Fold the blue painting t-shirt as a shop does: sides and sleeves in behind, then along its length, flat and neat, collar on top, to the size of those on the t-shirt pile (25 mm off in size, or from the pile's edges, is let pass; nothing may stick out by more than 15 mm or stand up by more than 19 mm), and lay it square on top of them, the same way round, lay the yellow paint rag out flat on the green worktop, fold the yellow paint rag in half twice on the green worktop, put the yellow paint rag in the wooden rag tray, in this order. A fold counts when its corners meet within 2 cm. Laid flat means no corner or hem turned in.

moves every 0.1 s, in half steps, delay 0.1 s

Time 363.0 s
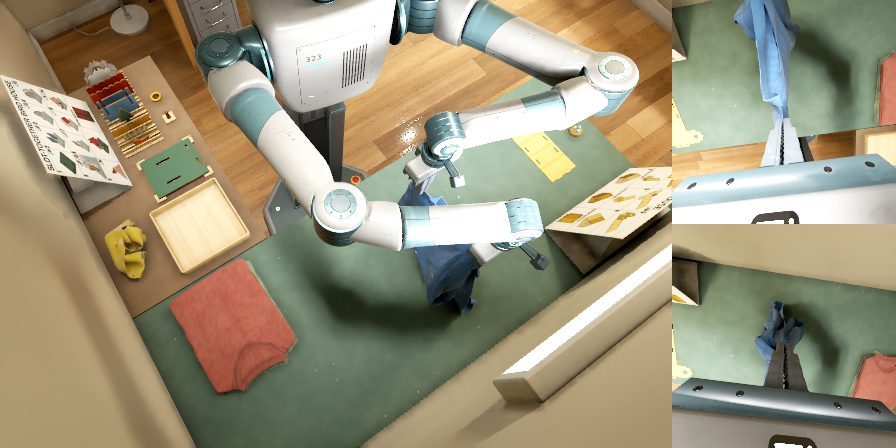C569 R587768325500600500416500445003e502699329 L556768373500600501416501445003e635691397

R451564471 L456564473e463550455
R449562471 L453566470
R449560471 L450562470
R446560471 L449564468
R446560468 L446562468
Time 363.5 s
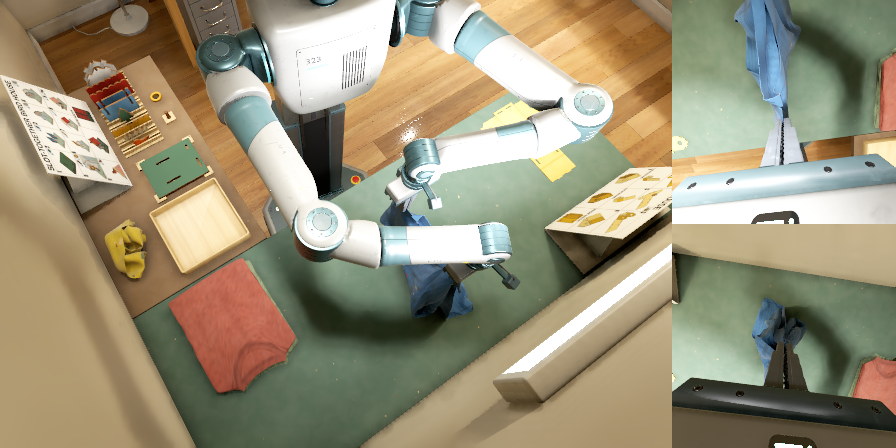C569 R577782319500600500416500445003e492706324 L546782367500600501417501445003e626701387

R446560468 L446560468
R445562467 L444558470
R444564470 L443558468e448540461
R446562468 L445558467
R446562466 L445560467
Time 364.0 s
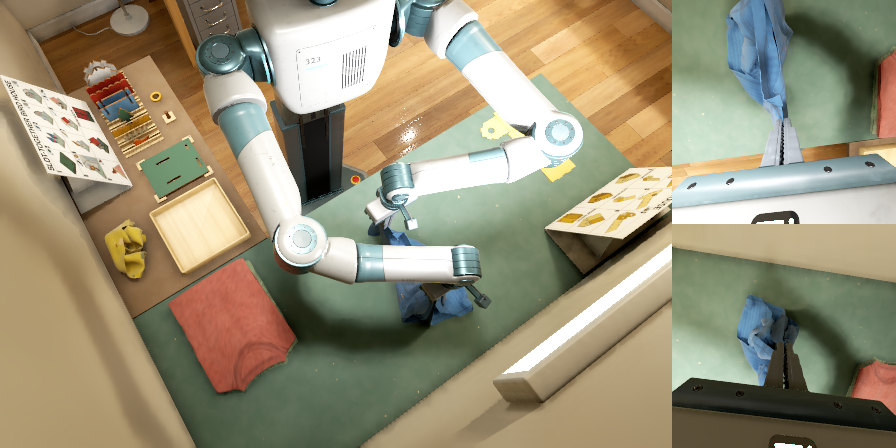C569 R565797311500600500416500445003e482714320 L534797359500600501416501445003e615711377

R446562466 L445562467
R446564466 L446564468
R445564467 L449564468
R446566468e466534496 L450564467
R446564468 L447566467
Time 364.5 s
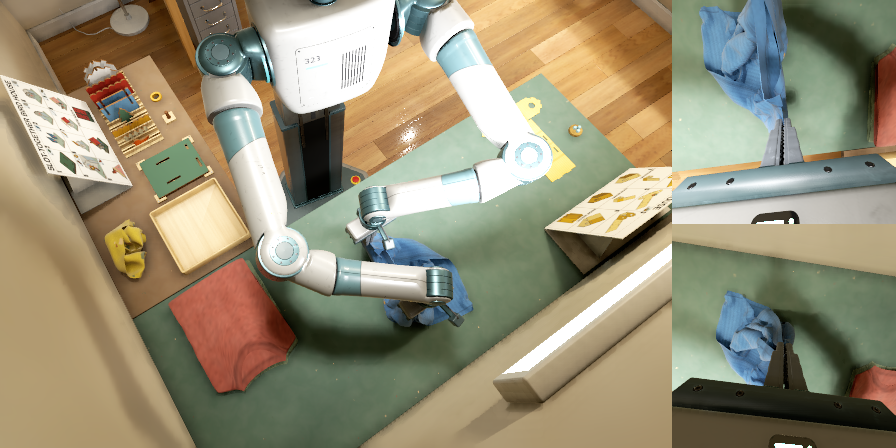C569 R554810304500600500416500445003e473722318 L523810352500600501417501445003e603721372

R449566471 L446566466
R446566468 L446568466
R446566468 L446566466
R445566467 L446568466
R444568470 L446568466
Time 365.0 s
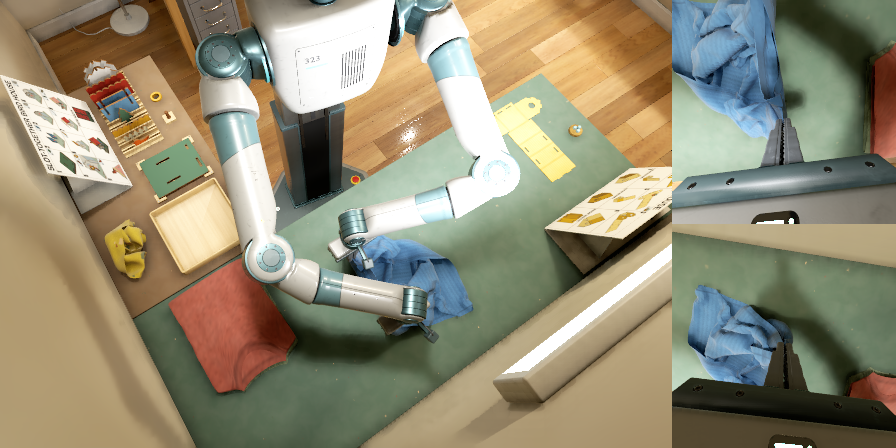C569 R543825297500600501416501445003e465730318 L512825344500600501417501445003e589732368

R445570467 L446570466
R445572464e484538509 L446570466
R445572464 L445572467
R445570464 L443572465
R445566467 L446566468
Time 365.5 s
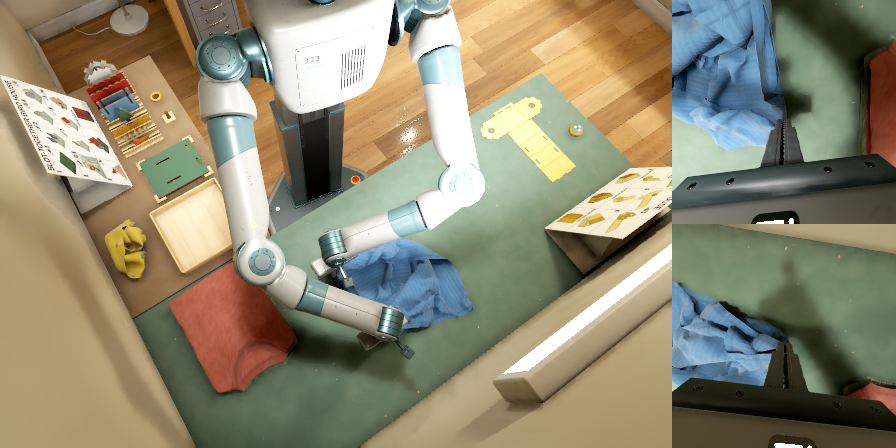C569 R531841289500600501416501445003e460738319 L500841336500600501416501445003e572742367

R449558468 L447560470
R456548473 L454548474
R461538476 L461538476
R468528480 L468528480
R475520485 L475520485
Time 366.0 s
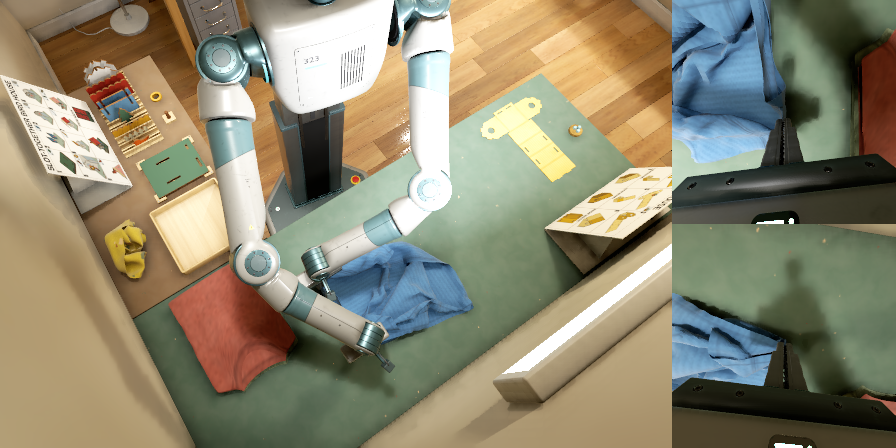C569 R521852282500600501416501445003e457744322 L490852330500600501417501445003e557749369

R481514488 L479516489
R483510491 L485510490
R488508492499500501500 L486508491
R489506494 L489506494
R493502498 L490504498
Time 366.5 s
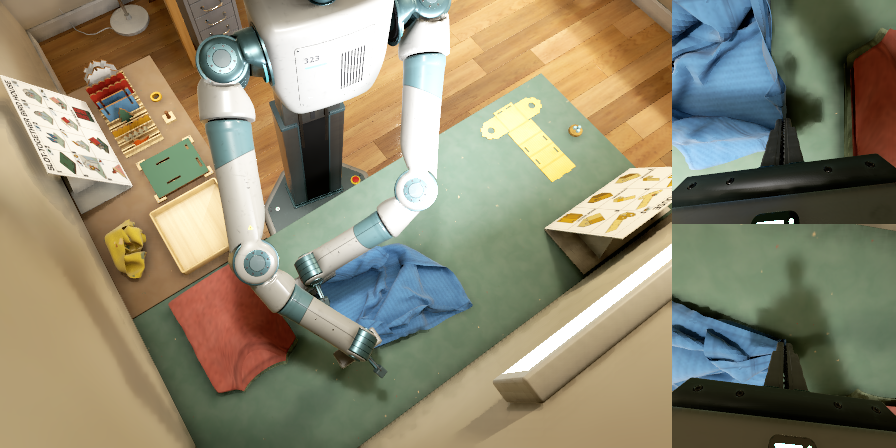C569 R518855280500600500416500445003e456746322 L486855327500600501417500445003e551751369

R494500500
L499500501
R497498503
hold
R500498503
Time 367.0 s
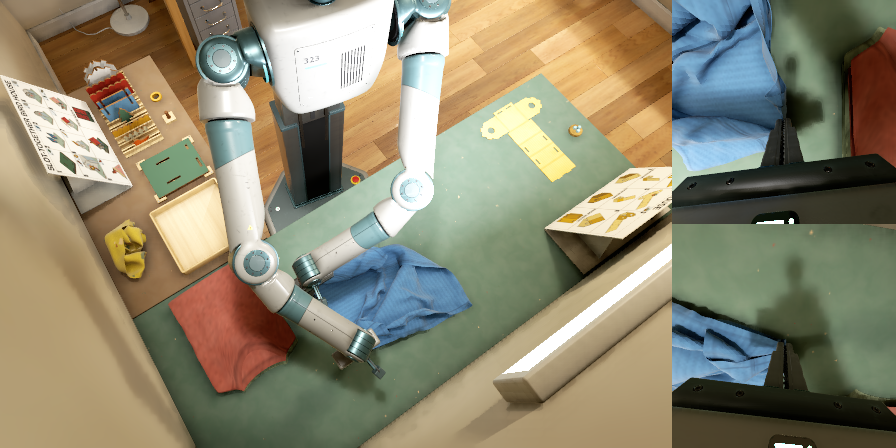C569 R517855279500600500416500445003e456746322 L485855327500600501416500445003e549751370

hold
hold
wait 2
R504496504 L506496503
hold
hold
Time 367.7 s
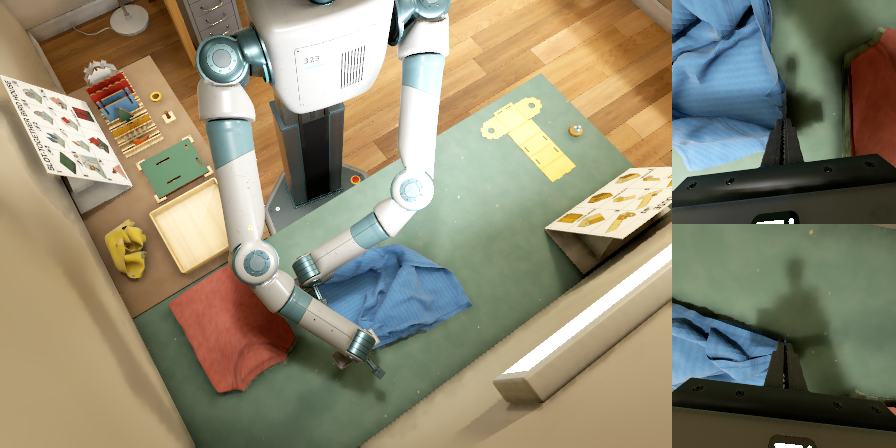C569 R517855279500600500416500445003e456746322 L486855327500600500416500445003e550751370

R503498503 L503498503
hold
hold
hold
R500502503
R500508503
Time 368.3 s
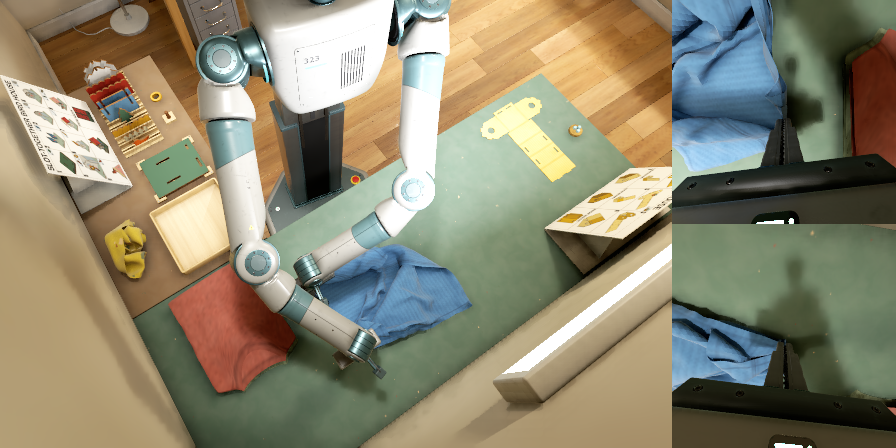C569 R517856279500600500416500445003e457746323 L486855327500600500416500445003e550751370

R500512503
R500512503500500500514
R499508501500500500506
R496504501500500500511
R494500500
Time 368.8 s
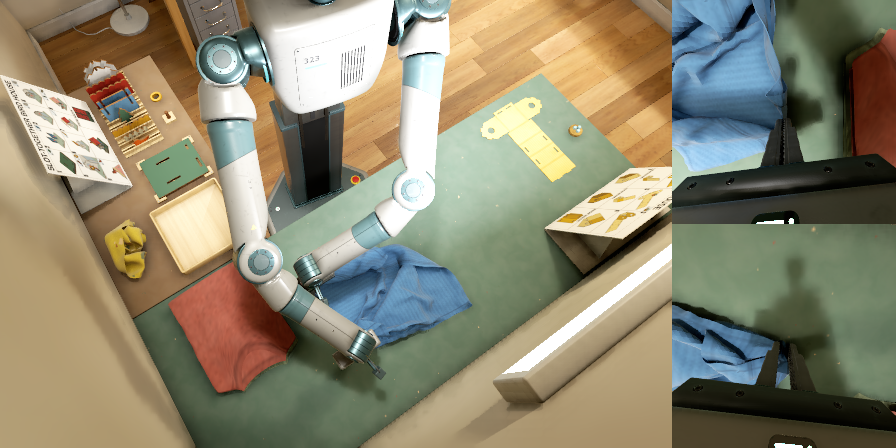C569 R517858279500600501416500445009e458748324 L486855327500600501416500445003e550751370

R493498498499500501509
R493498498
R493496498
R489488497e497492494
R485480492499500499505
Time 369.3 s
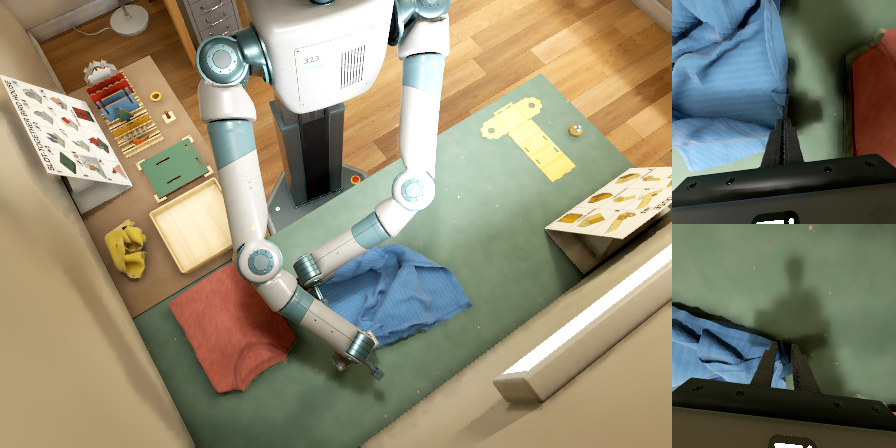C569 R516858278500600500416500445025e457748323 L486855327500600500416500445003e550751370

R481474491
R483470491500500500506
R492460500
R508448509500500500507
R516438515
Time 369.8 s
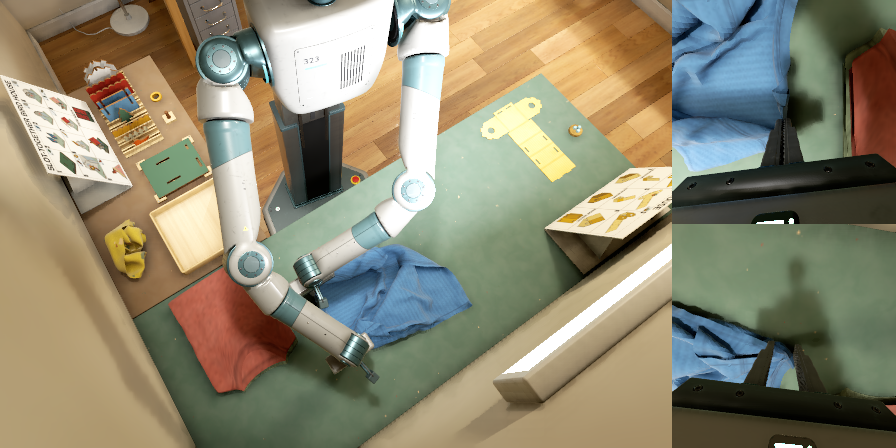C569 R513853276500600500416500445044e452743320 L486855327500600501416500445003e550751369

R519434518500500500507
R519434518e498462486
R522432515
R533440518
R547446524501500501505
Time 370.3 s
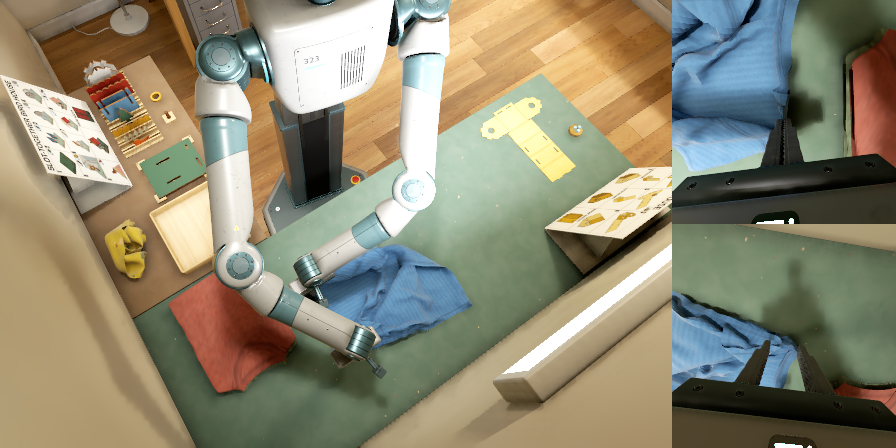C569 R517839279500600499416500445051e450735317 L486855327500600501417500445003e550751370

R560454529
R564454528
R563456529
R564456528500500500505e548480502
R564454528
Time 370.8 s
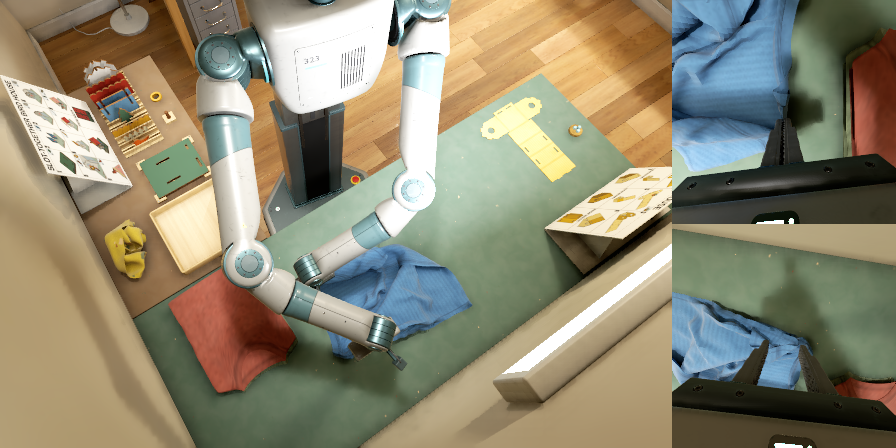C569 R529829284499600500416499445061e458731317 L486855327500600501416500445003e550751369

R560456526
R543468520
hold
hold
hold
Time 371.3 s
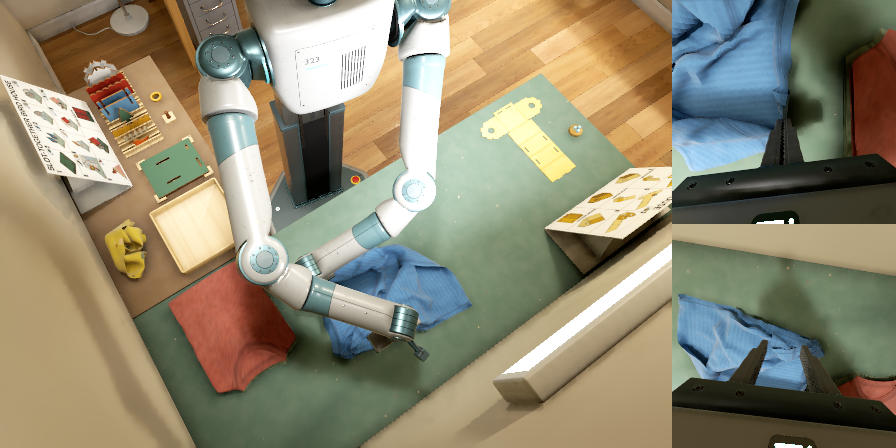C569 R539823288499600500416499445061e464728317 L486855327500600500416500445003e550751369

hold
hold
L501504501
L501508501
L500512503
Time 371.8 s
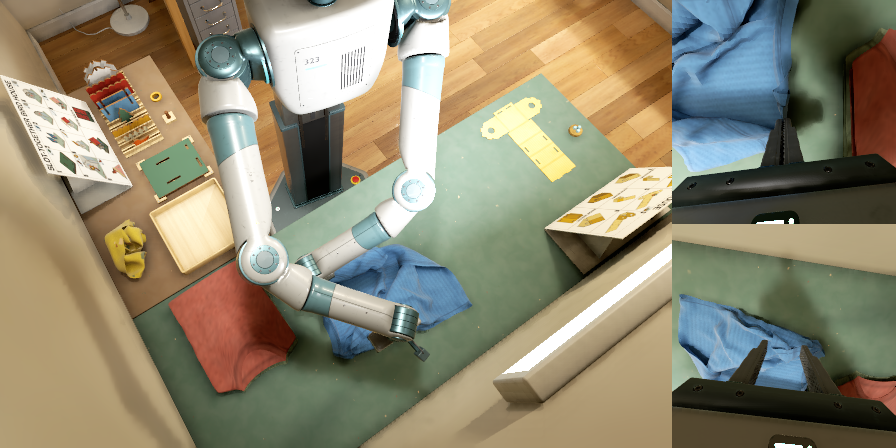C569 R539823288500600500416500445061e464728317 L486856327500600501416500445003e550752370

L500512503499500499514
L499508501499500499507
L497504500
L497502500499500501500
L496500498499500501516
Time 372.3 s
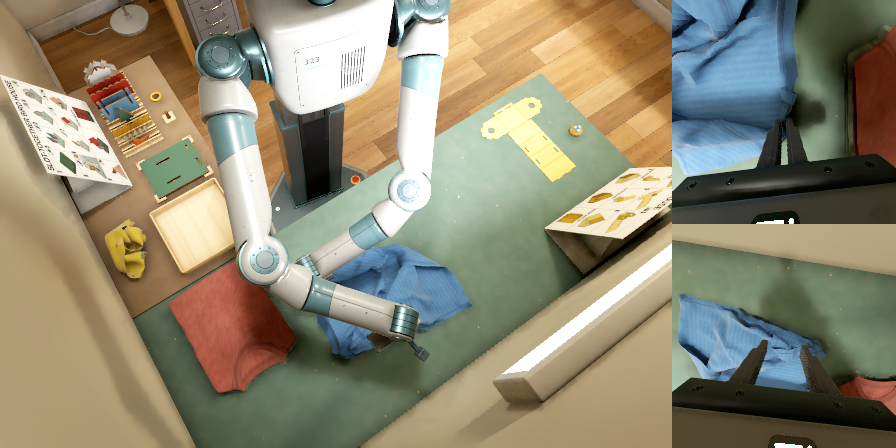C569 R539823288500600500416500445061e464728317 L485858326500600500416500445009e548753370

L494496500
L493492498500500500504
L489488497
L487482495
L490474495
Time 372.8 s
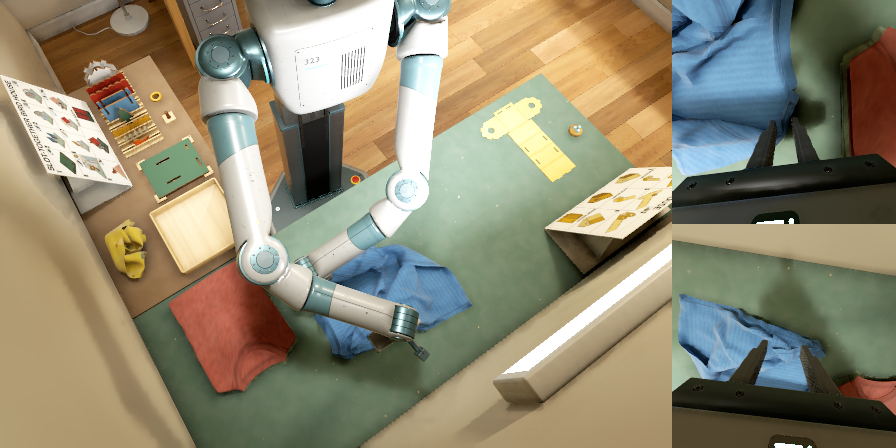C569 R539823288500600500416500445061e464728317 L483857325500600500416500445028e546752370

L496464496500500500507
L506450497
L514438500500500500505
L524428502
L531420504500500500505
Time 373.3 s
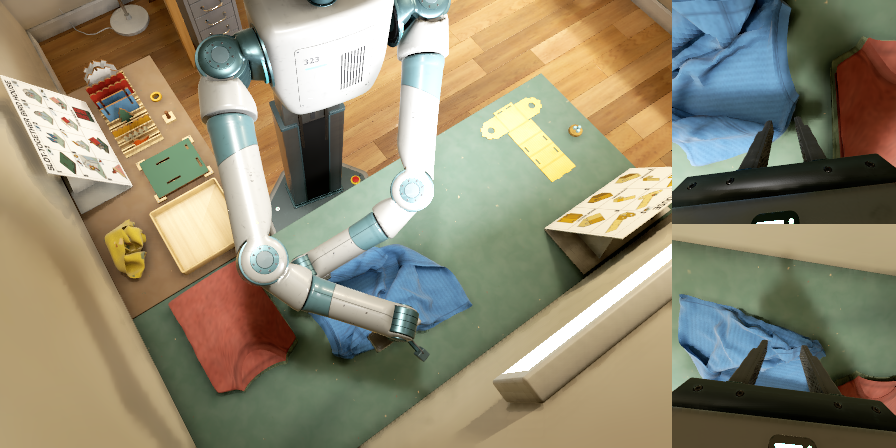C569 R539823288500600500416500445061e464728317 L485846324500600500416500445040e551746367

L535416505
L537416507500500500505
L541418509
L548420510
L562426511501502501500
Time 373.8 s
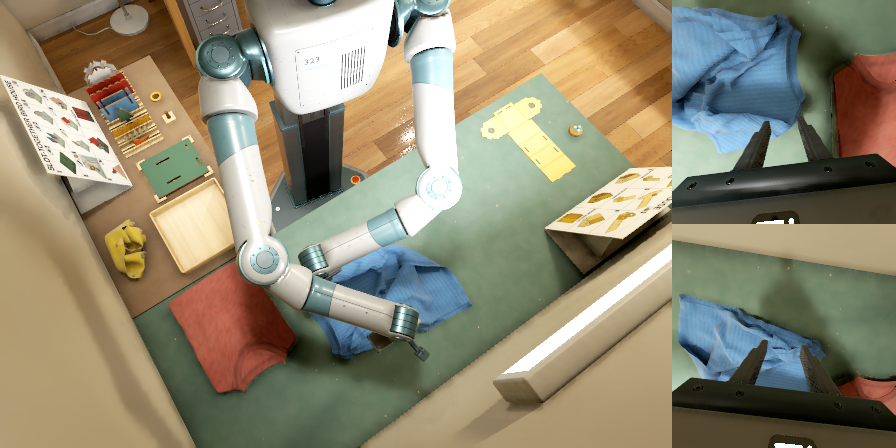C569 R539823288500600500416500445061e464728317 L493829325500600499416500445050e564735363

L577432513503504500500
L592440513503506500500
L599442515
L604442515500506500500
L606442514500506500500
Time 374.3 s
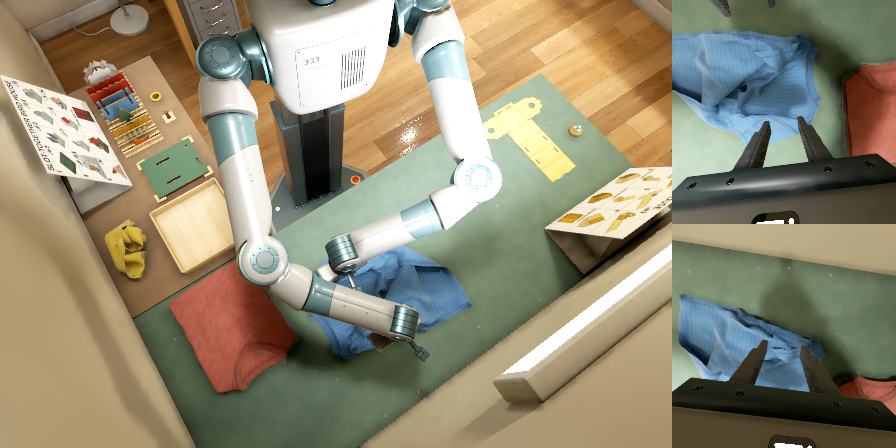C569 R539823288500600500416500445061e464728317 L511816327500600500415500448050e585725365

L604442515501506499500
L604444515501506499500
L603444514
L604442512500506500500
L603442514
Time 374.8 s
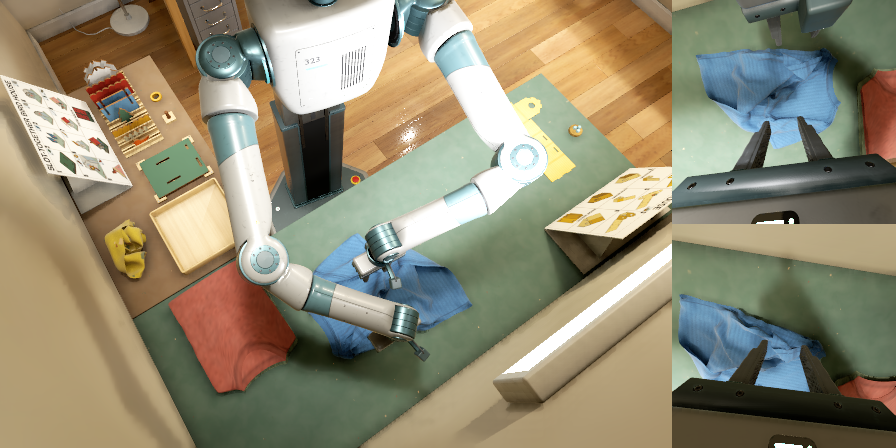C569 R539823288500600500416500445061e464728317 L534804330500600500412499452050e605716372

L606442514501506499500
L604444515501506499500
L604444512501506499500
L601444512500506500500
L594446510500506500500
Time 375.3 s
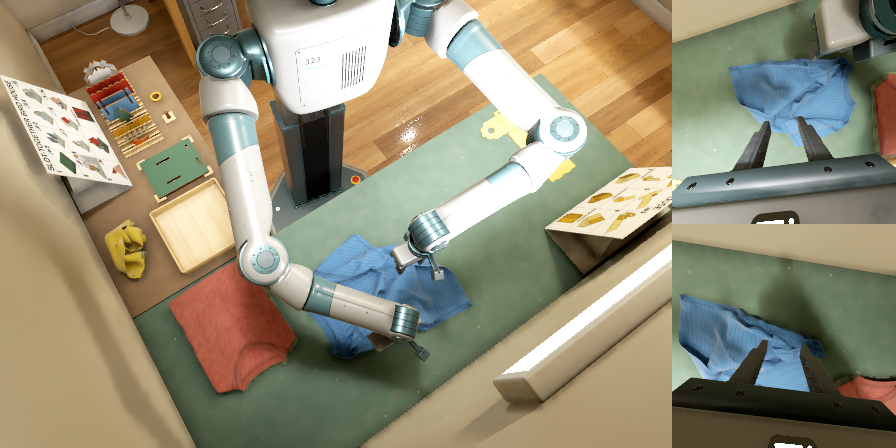C569 R539823288500600500416500445061e464728317 L557792332500600500410500456050e623707383

L565462508
L532478505
L508494503501500499500
hold
hold
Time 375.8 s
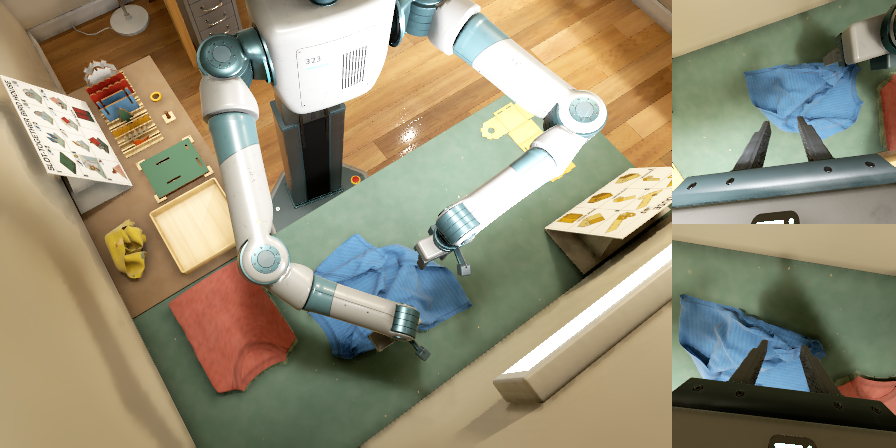C569 R539823288499600500416499445061e464728317 L565787333500600500410500457050e628704388

hold
hold
hold
L496498501
hold
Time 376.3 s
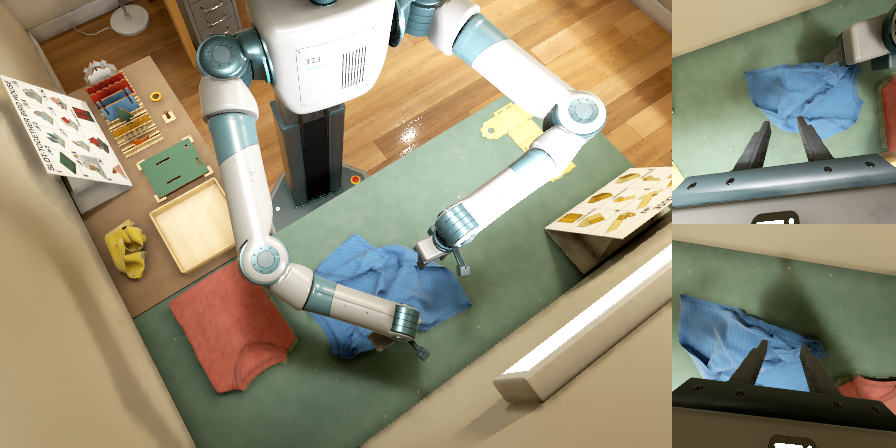C569 R539823288499600500416499445061e464728317 L565787333500600500410500457050e628704388

hold
hold
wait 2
R493498501 B500501501
R485498498 B501502504
R475498496500502500500 B501504506
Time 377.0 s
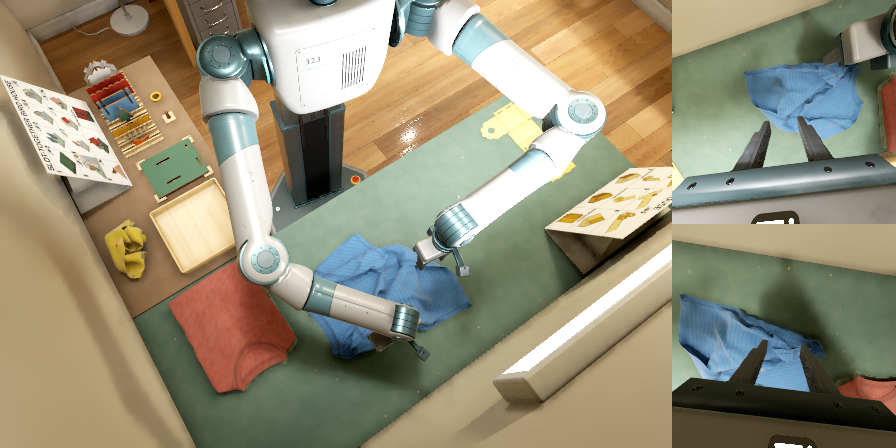C569 R539823288500600500416500445061e464728316 L565787333500600500410500457050e628704388

R465498495500504500500 B501505509
R454498491500506500500 B501507511
R444496490500506500500e454494491 B502508513
R434498488500508500500 B503509515
R424498486500508500500 B503510517
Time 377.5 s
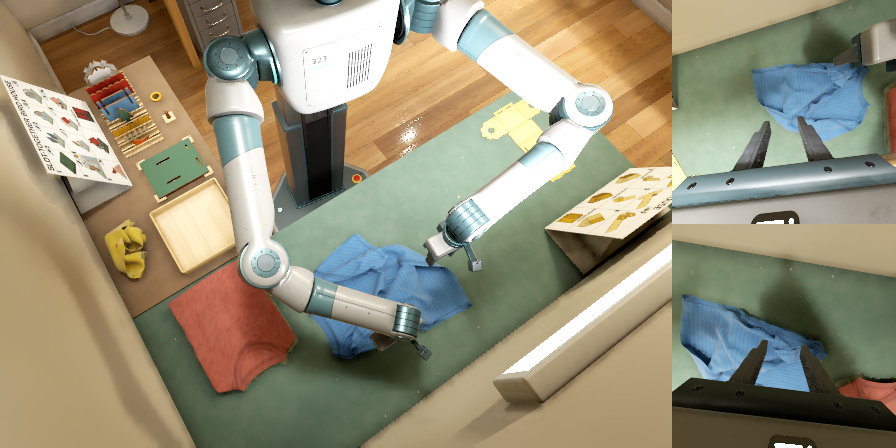C569 R540823288500600500417500444061e464727314 L574787336500600500412500453050e635704395

R416498483500510500500 B503512519
R409498481500510500500 B503513520
R406496481500510500500e422492493 B503513522
R400498481500510500500 B503513523
R397498481500512500500 B503514523
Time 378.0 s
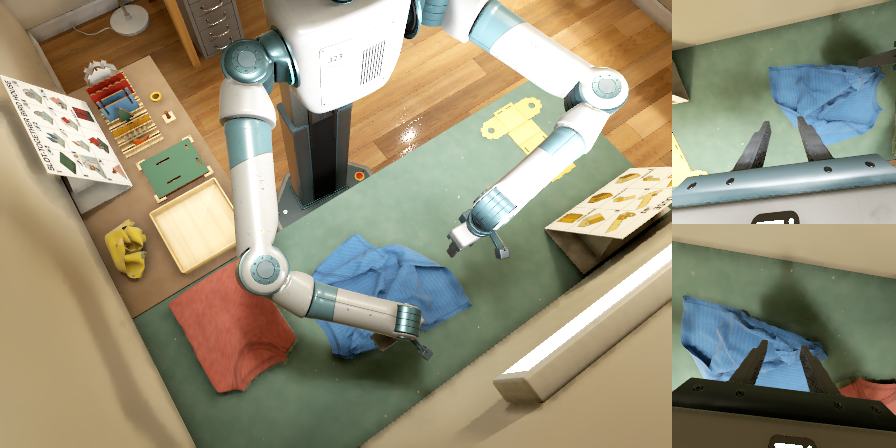C569 R541823288500600500417500444061e464725310 L589787344500600500415500447050e646704408

R393500479500512500500 B503514523
R393498479501512501500 B503514524
R393496479501512501500e415488500 B504514524
R395496478501512501500 B504514524
R399498479500512500500 B503514523
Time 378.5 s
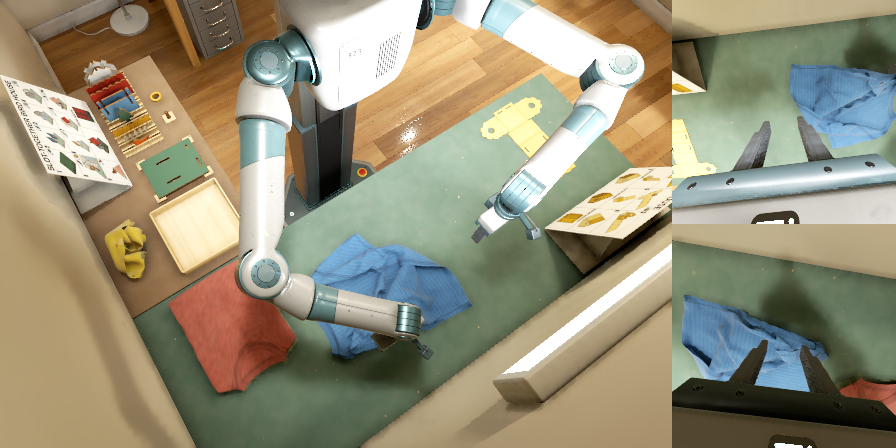C569 R541823288500600500417500444061e465723308 L606787354500600500420500440050e658704423

R403498481500510500500 B503513522
R406498484500510500500 B503513520
R413496483500510500500 B503512519
R419498483500510500500e445490505 B502510517
R430498486500508500500 B502509515
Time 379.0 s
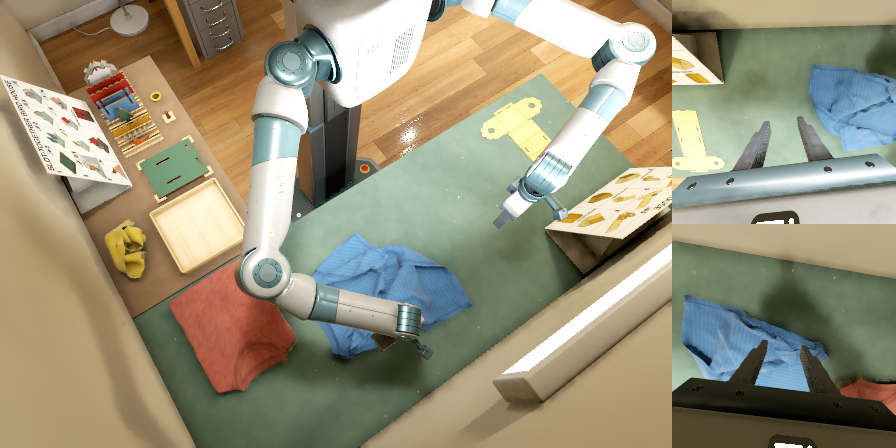C569 R541823288500600500417500444061e465721309 L621787365500600500425500434050e666704437

R437498488500506500500 B502508513
R448498491500506500500 B502507511
R459498491 B501505509
R469498493 B501504507
R479498498500502500500
